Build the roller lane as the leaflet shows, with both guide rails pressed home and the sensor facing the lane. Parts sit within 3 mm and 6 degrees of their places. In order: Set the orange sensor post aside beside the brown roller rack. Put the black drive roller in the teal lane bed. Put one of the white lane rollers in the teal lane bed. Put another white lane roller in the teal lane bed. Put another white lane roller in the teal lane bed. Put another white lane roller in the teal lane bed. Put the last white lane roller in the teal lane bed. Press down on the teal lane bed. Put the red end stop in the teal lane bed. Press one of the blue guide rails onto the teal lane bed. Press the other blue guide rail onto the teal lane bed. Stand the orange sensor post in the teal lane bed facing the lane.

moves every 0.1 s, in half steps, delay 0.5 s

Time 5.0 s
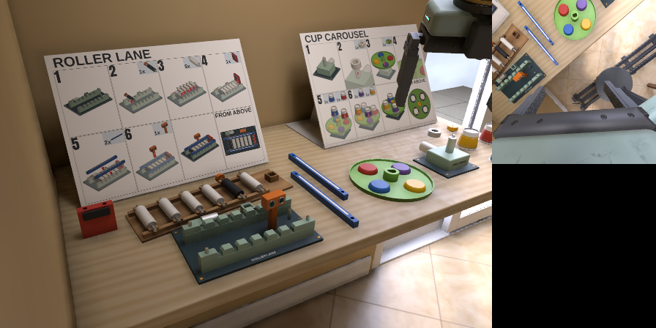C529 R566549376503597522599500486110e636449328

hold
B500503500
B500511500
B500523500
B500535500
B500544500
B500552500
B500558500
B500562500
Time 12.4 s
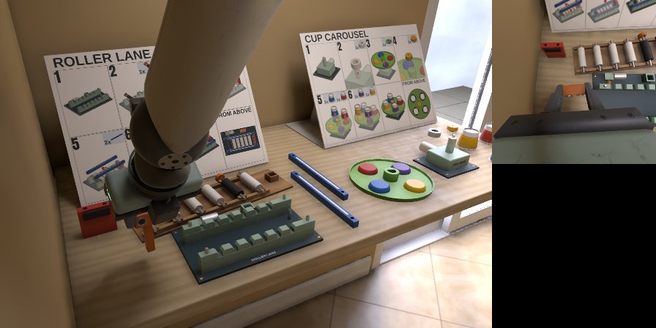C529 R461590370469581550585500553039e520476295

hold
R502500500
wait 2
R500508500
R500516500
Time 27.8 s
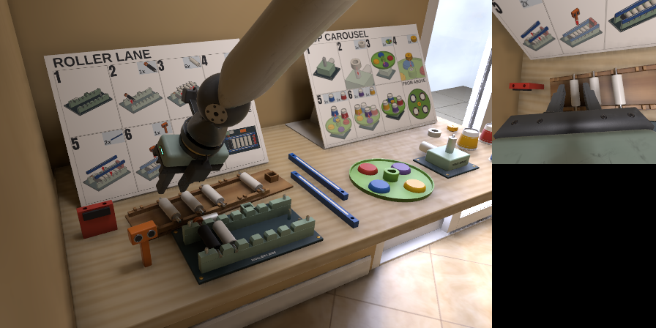C529 R464599403455583533581523553032e545488347

R496534496
R498518496
hold
hold
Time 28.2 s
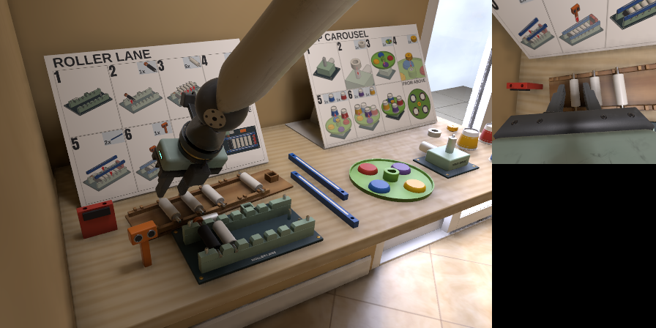C529 R463602403456584533582522553032e544489347

R500500500500498500477
hold
hold
hold
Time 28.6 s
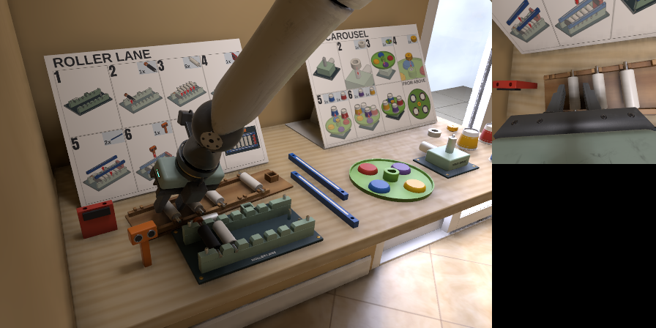C529 R462608402456584533582522553032e539493347

R500498500
R500486500
R502470500500502502500
R515454491497504508500
R533446480491504515500
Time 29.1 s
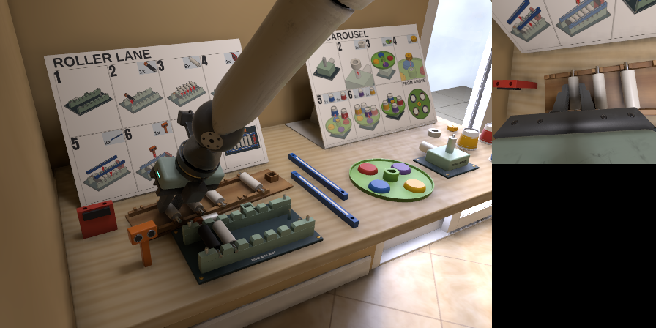C529 R462608402456584532581522554018e539493347

R554458468487506519500
R571478459488506521500
R577490454488506523500e577466506
R579494454486508523500e583476514
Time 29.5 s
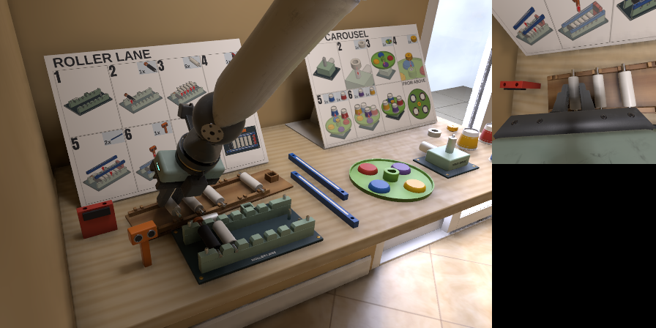C529 R463605402455583533581523553018e541491346

R579498454486508521500
R573502455488506521500
R554516466491504517500
R533528480493502511500
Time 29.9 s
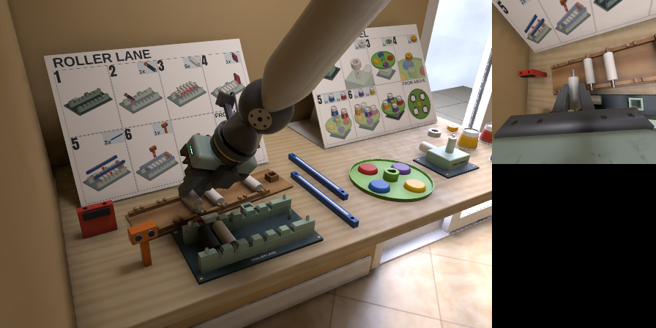C529 R476596394444578528579539547018e554481346

R513520491
R506506498
hold
hold
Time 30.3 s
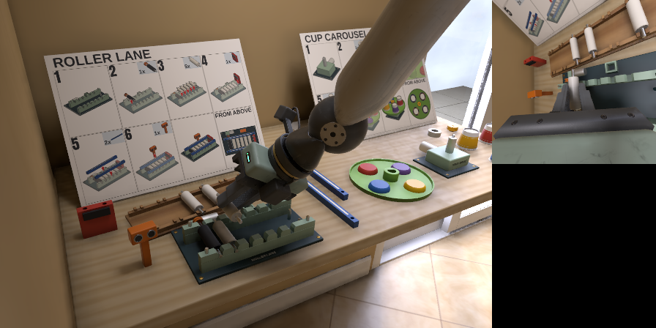C529 R492596384434571525574556538018e570476348

R498510500
R498518500500502502500
R498520500
R500518500
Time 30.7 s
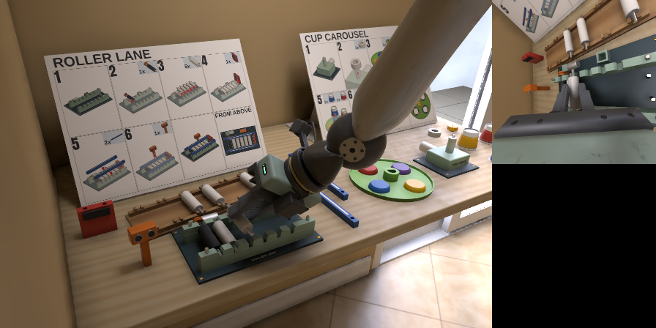C529 R495599382432569524572559536018e573478351

R500516500
R500514500
R500508500
hold
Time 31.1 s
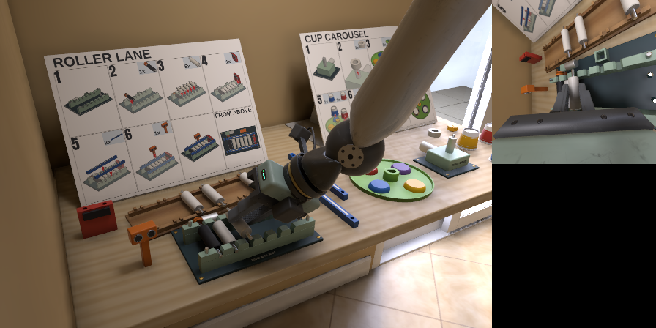C529 R495602383432569524572559536018e572480352

hold
R500502500500500500510
R500502500500500500509
hold
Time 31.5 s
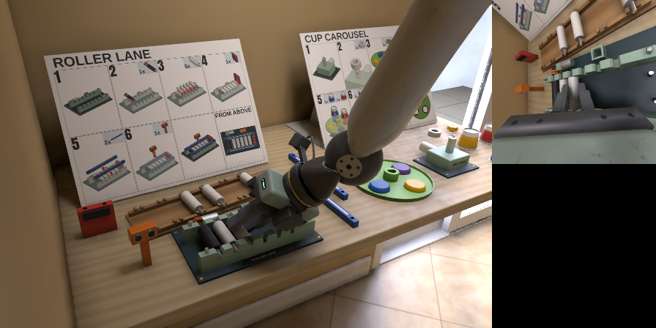C529 R495605382432569524572559536018e570482354

hold
R504494502
R508480505
R505466518504498494500
R491458537509494485500
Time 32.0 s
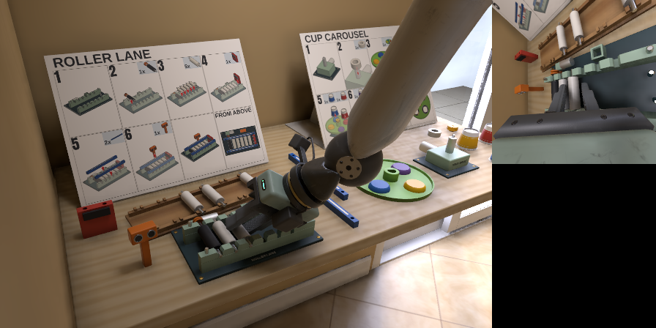C529 R495605382431569524572559536027e570483354

R468464555512492479505
R447480566514492475500
R433492571514492473500
R429498573514492473500
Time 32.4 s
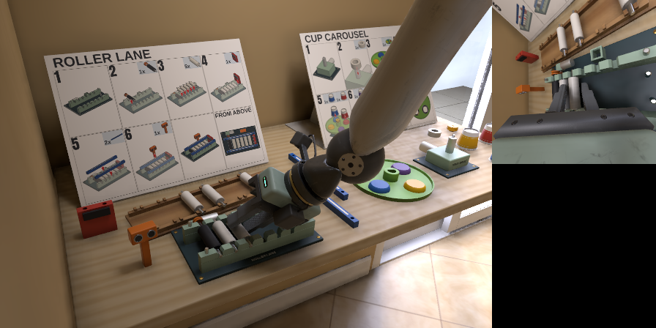C529 R496603383432569524572559536027e572481353

R437504565514492477500
R445514548513494481500
R464516531509496485500
R485510513
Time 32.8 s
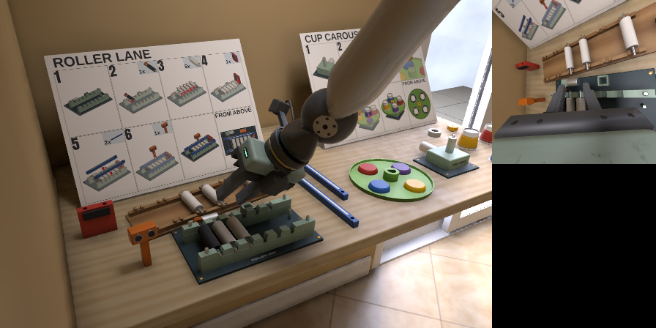C529 R489596394441576527578545544032e568478350

hold
hold
hold
R496522496
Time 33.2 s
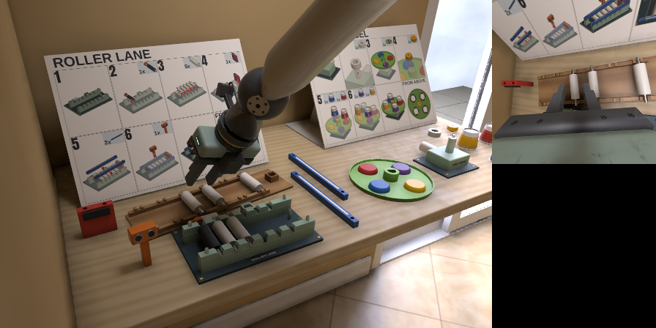C529 R476597408453583532581526552032e558487353

R491544493
R489546493500498500500
R494532494
R498518498
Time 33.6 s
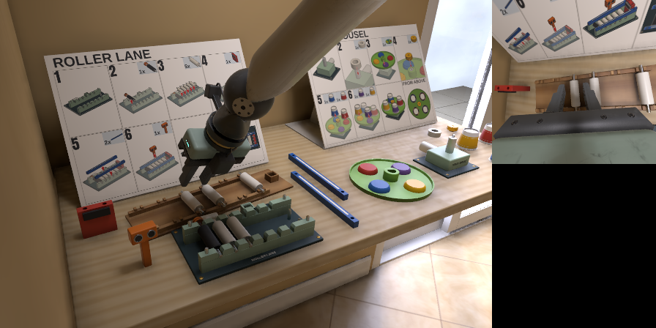C529 R474599410456584533582522553032e555489353

hold
hold
hold
R500500498500500500477
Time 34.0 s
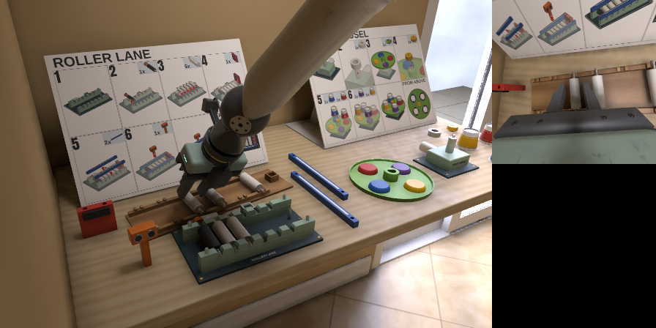C529 R472605409456584532581522554032e550492353

hold
hold
hold
R500492502
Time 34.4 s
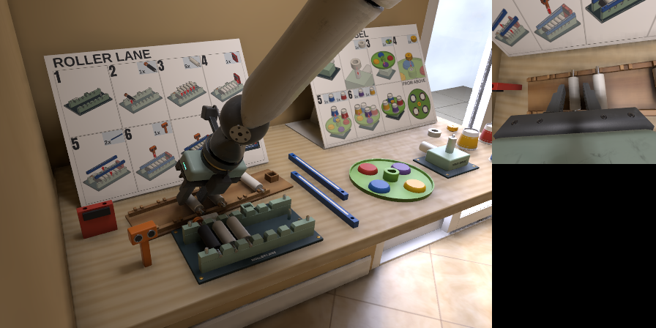C529 R472608408455583532581523554032e549493353

R500478502
R508464493498502504500
R525456480493504513500
R542458467489506519500
R559472456488506521500
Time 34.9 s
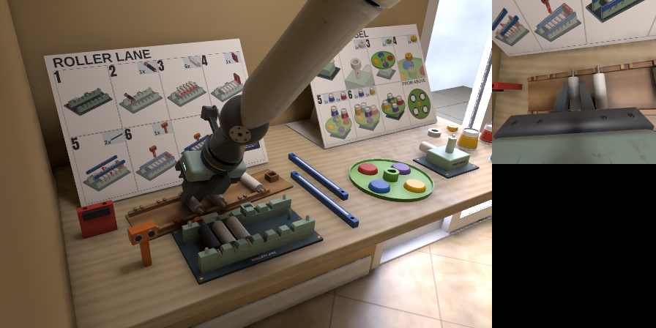C529 R472608408455583532581523554018e549493353

R566484447488506521500
R568490447486508521500e570470499
R566494447486508521500e575480505
R566496449488506521500e573488507
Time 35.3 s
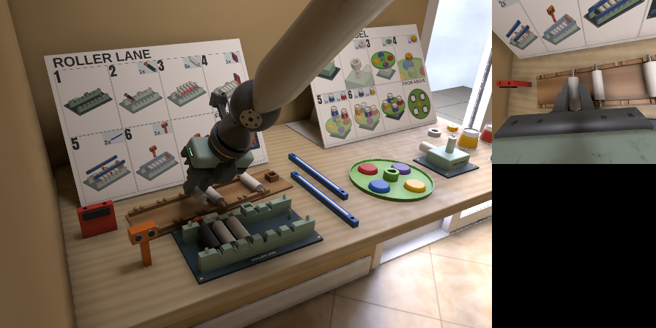C529 R476600405451581531581529551018e554488352

R555506456489506519500e559498510
R536520471491504513500e533512516
R519524485494502506500e513516515
hold
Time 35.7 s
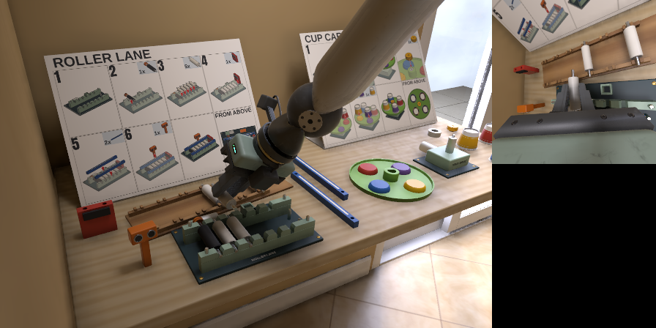C529 R490596394440575527577546543018e568479350

hold
R500500500
hold
R502506500
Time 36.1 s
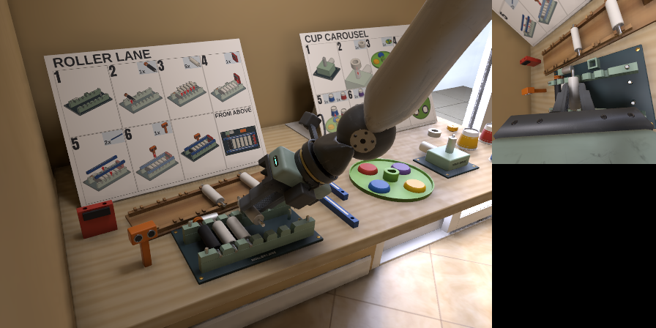C529 R500598386432570524573558536018e579478352

R502514500500500502500
R500518500
R500520500
R500518500
R500516500
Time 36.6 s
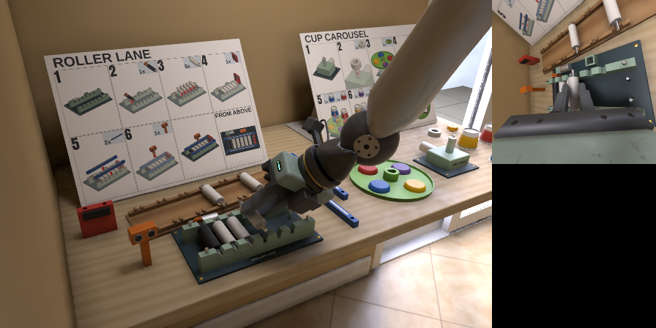C529 R501599385432569524573559536018e580479353

R500512500
hold
hold
R500502500500500498510
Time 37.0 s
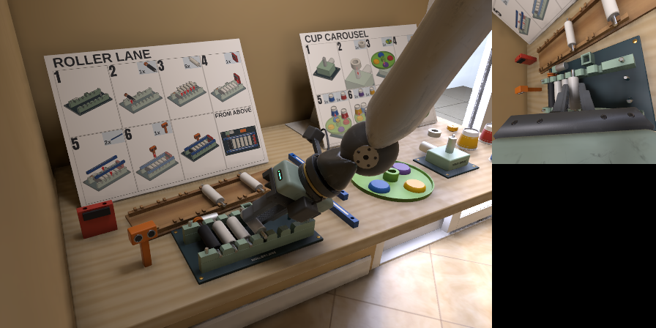C529 R501604385431569524572559536018e578482355

R500502500500500498509
R500502500
hold
R504494502
R508482503
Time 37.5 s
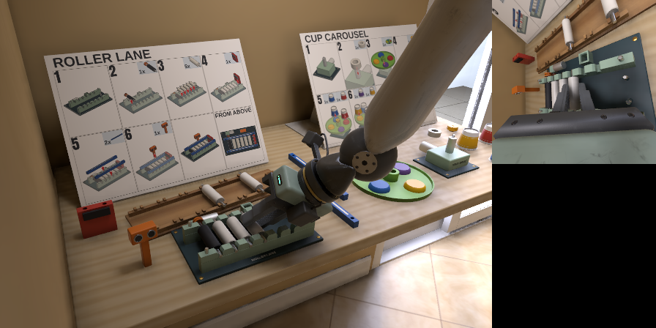C529 R501605385431569524572559536018e577483356

R507464518504498496500
R501450538509494487500
R482456559512494479505
R457478575514492475500
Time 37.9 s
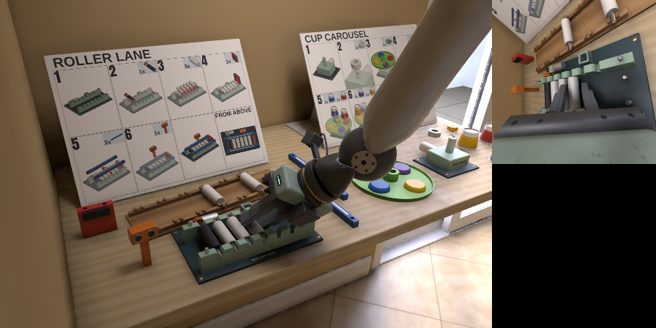C529 R501605385432569524572559536027e577483356

R440496583514492475500
R438502585514492475500
R441506575514492475500
R452518558512494479500
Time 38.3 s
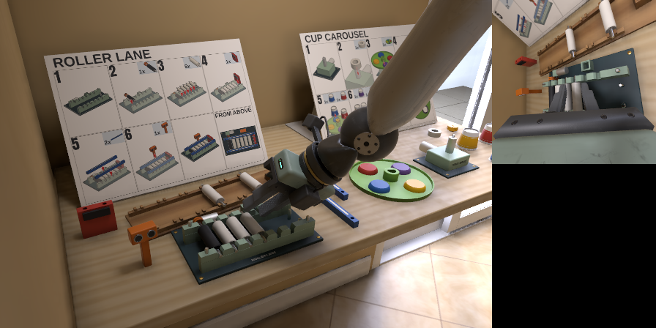C529 R502598390434571525574554539027e581479352

R466520535509496485500
R487510515
R498502504
hold
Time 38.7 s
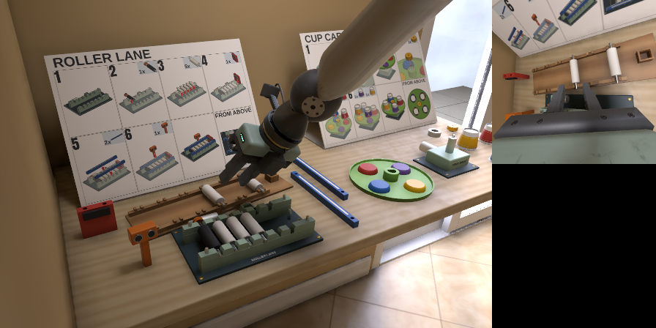C529 R492596405446579528579538548032e575484356

hold
hold
R496522496
R491544493
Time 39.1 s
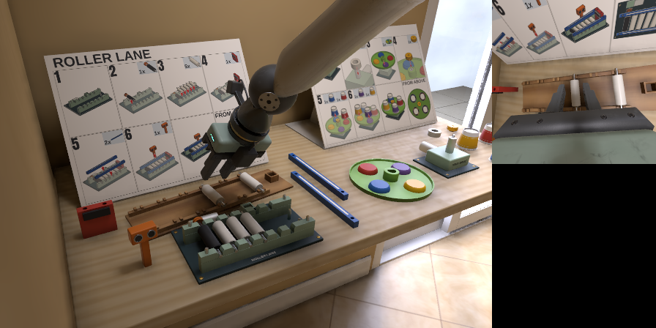C529 R483599416456584532581523554032e567491359

R491546493
R494534494
R498518496
hold
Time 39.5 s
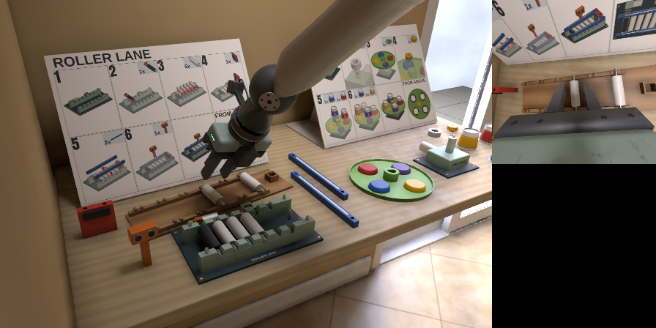C529 R483599416456583532581523553032e567491359

hold
R500500500
R500500500500500500477
R500500500
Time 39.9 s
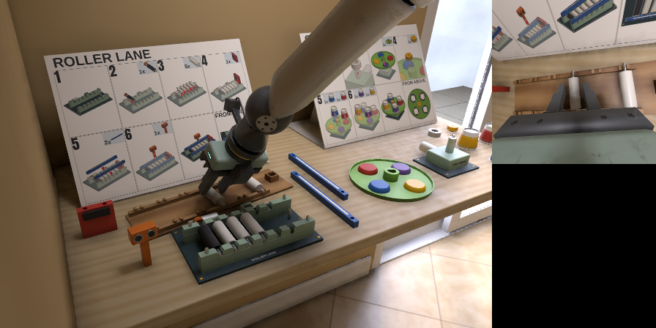C529 R482607415456584532581523553032e560494359

hold
hold
R500498500
R500486500
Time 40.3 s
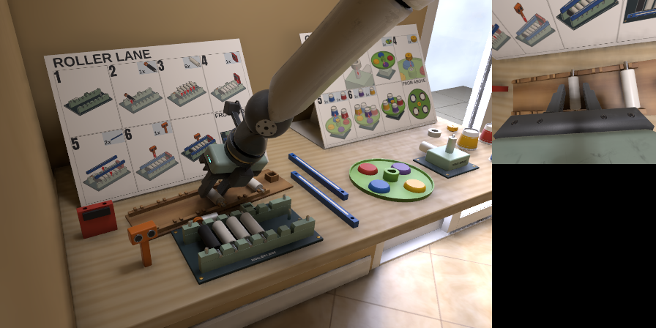C529 R482608414456583532581523553032e559494359

R502470498500500502500
R515460485497502508500
R530456470491504515500
R545464455487506519500
R554480444488506521500
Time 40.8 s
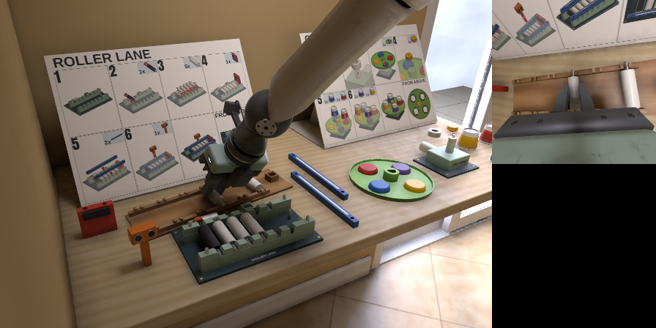C529 R481608414455583532581523553018e559494359

R558488438488506523500e551462482
R560488437486508523500e559470486
R560492439486508521500e562480491
R554500442487506519500e556490496
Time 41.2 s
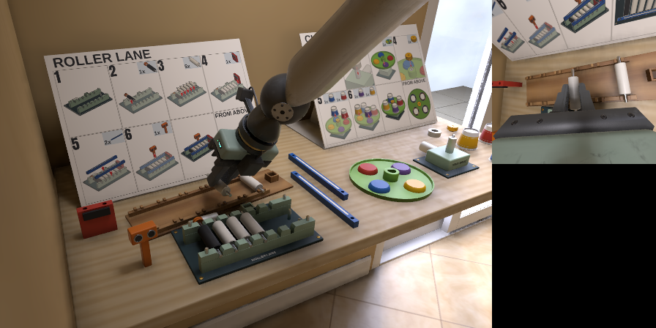C529 R485600411451582531581529551018e567488357

R539514459491504515500
R522526476495502510500
R509520489
R504506496498500502500
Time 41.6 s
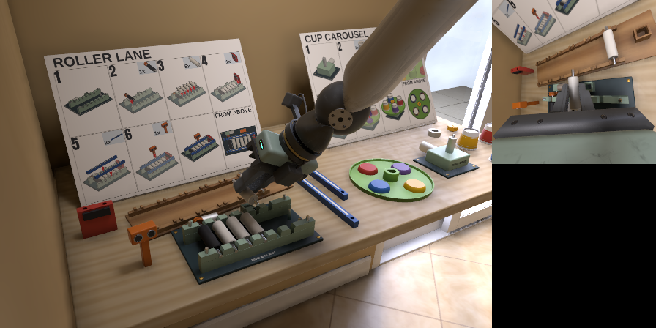C529 R499596396438574526577549542018e578479352

hold
hold
R498510500
R500518500500502498500
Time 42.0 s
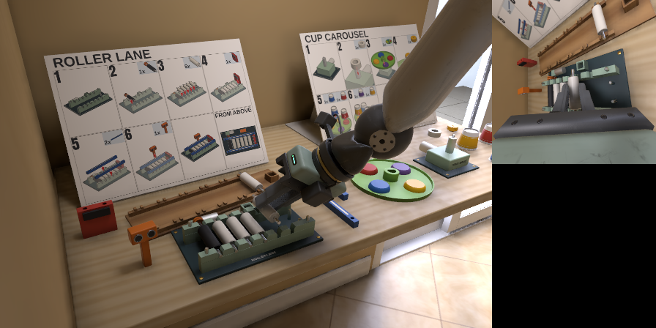C529 R507599388432569524572559536018e585479353

R500520500
R500518500
R500518500
R500514500
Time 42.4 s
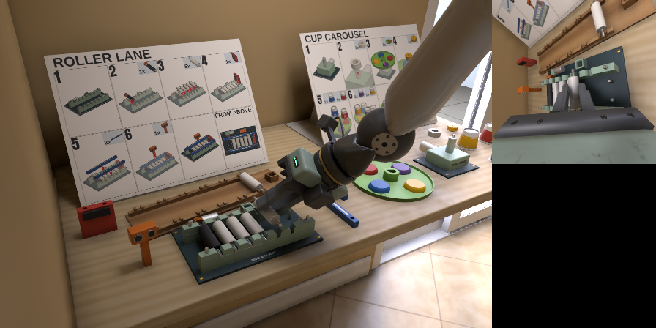C529 R507599388432569524572559536018e586480354

R500508500
hold
hold
R500502500500500500510
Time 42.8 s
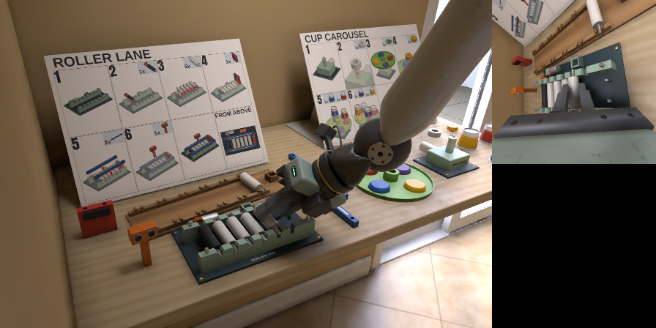C529 R506604388432570524573559536018e583482355

R500502500500500500509
hold
hold
R502492500
R508480503
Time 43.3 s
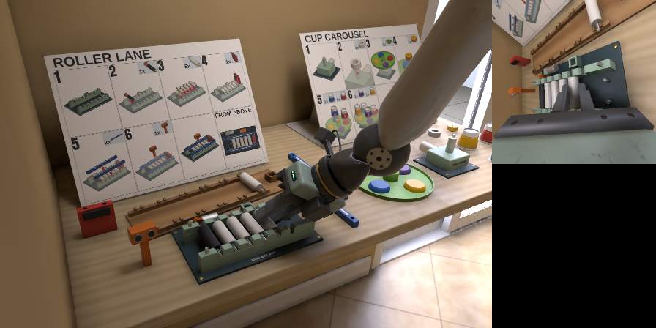C529 R506605388432569524573559536018e582483356

R513466515502498496500
R516454533505496490500
R510460553509494485505
R495478575511494481500
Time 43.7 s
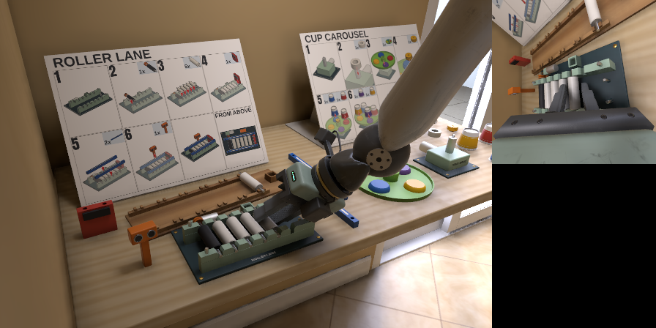C529 R506605388432569524573559536027e582483356

R484494587512494479500
R483496592512492479500e546566547
R485498591513494481500e538576549
R485502591511494481500e507566540
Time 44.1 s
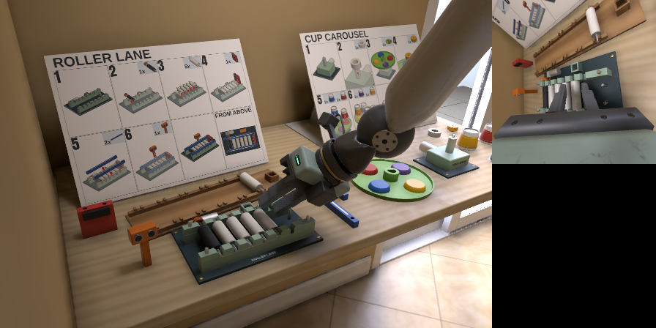C529 R508600391434571524574557537027e587479353

R482510578511494481500e480552530
R482520555509494485500
R489520535507496489500
hold
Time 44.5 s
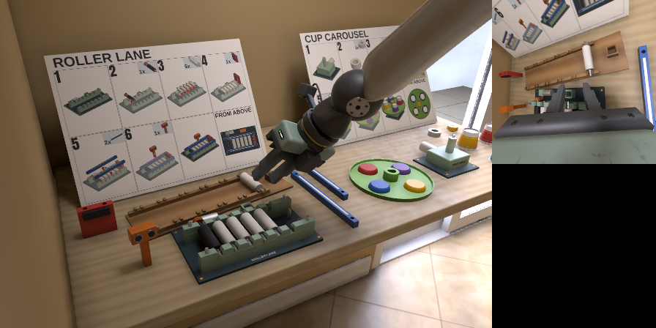C529 R507595410445578528579539546032e596487359

hold
R500500500
hold
R496512498
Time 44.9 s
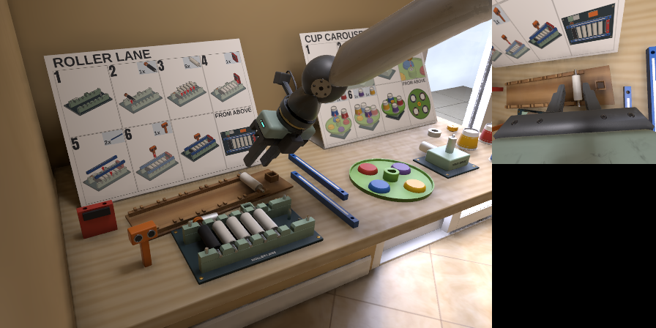C529 R504597425453583531581526552032e594500367

R492532495
R489544493
R492540495
R496526498502500500500
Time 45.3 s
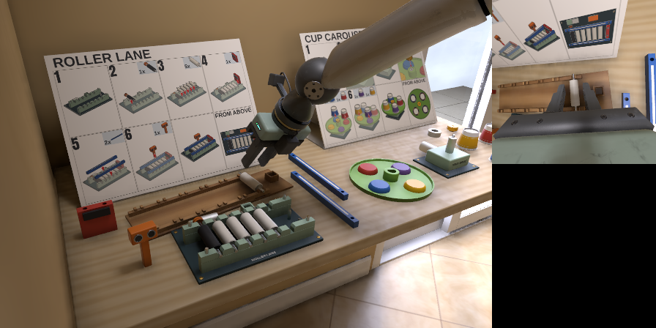C529 R503599428456584532581523554032e592501367

hold
R498500498
hold
R500500500
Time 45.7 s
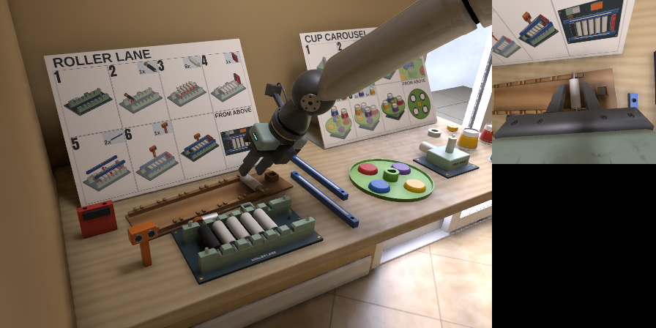C529 R501605427456584532581523554032e589503368

R500500500500500500477
hold
R500500500
hold
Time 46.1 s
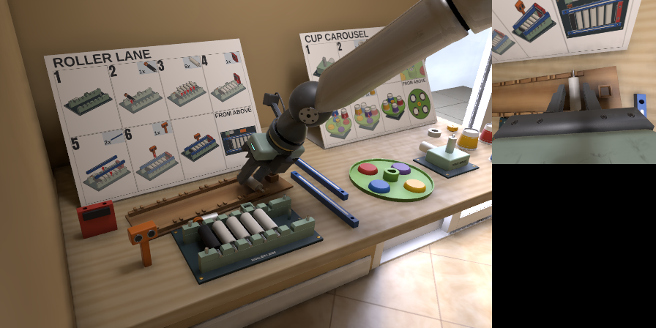C529 R500608427455583533581522554032e586504368

R500492500
R500478500
R505464490496502504500
R512456469493504513500
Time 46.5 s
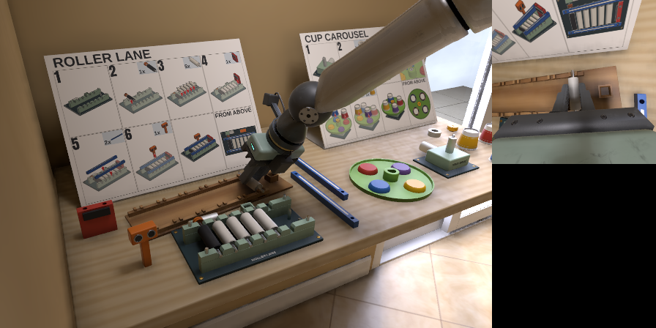C529 R500608427456583533581522554018e586504368

R518460447489506519500
R523472428488506521500
R526484420488506521500
R528488414488506521500
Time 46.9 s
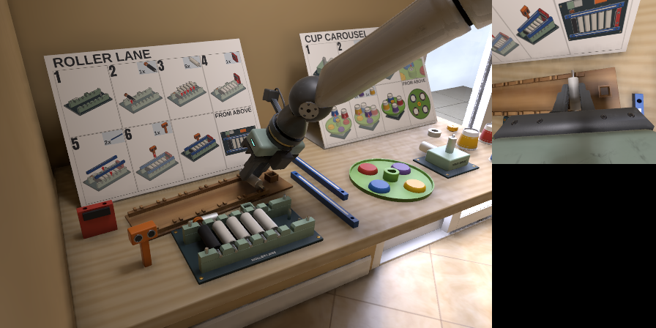C529 R500605427455583533581523553018e587503368

R526492414486506521500
R528498416486506521500
R523508432489506517500
R513520455493504513500
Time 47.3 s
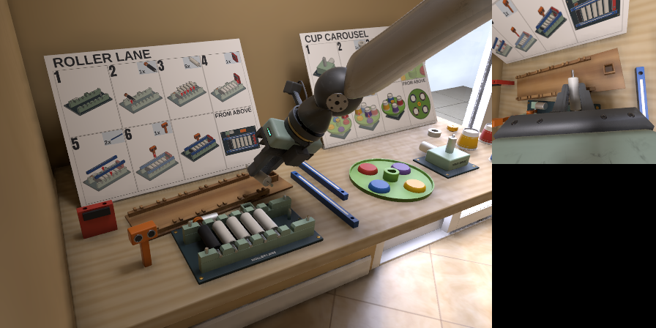C529 R504598416447579529580536548018e595493363

R506524477494502506500
hold
R500502498
hold
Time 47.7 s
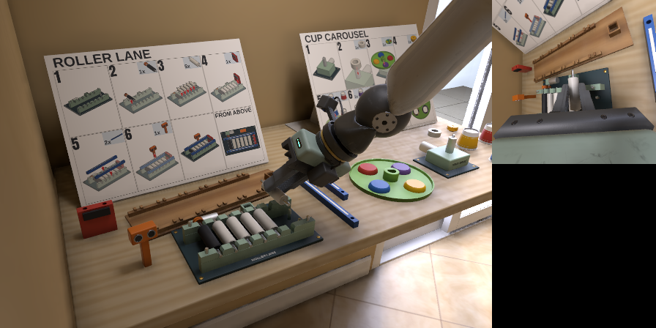C529 R511596396435572525574554539018e593480354

hold
R500510498
R500520498500500502500
R498522498
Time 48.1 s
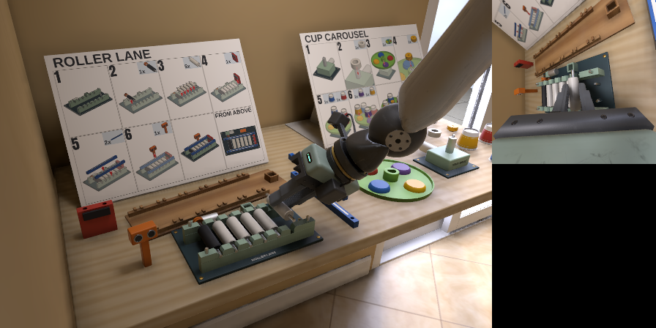C529 R512599392432569524573559536018e592480354

R500518500
R500516500
R500516500
hold
hold
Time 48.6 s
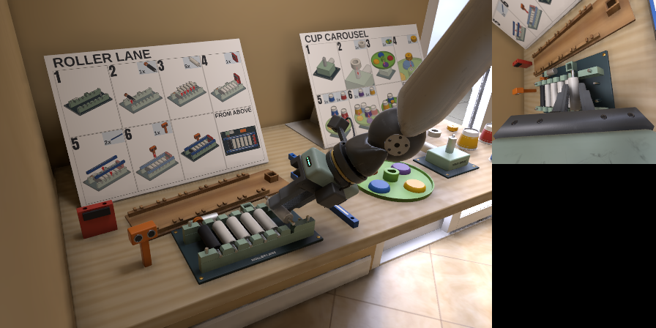C529 R512601391432569524572559536018e591482355

R500504500500500498510
R500504500500500498509
hold
hold
